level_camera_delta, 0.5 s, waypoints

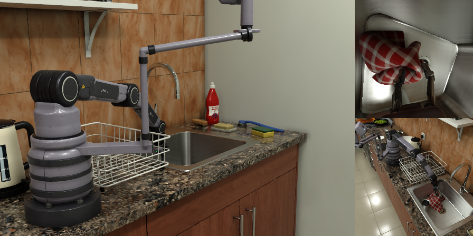R -74 531 1709, 8 91 42, 15 -42 89, 40. Camera 1381, 0 19 98, 100 2 0

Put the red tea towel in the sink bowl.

R496418483493500502517
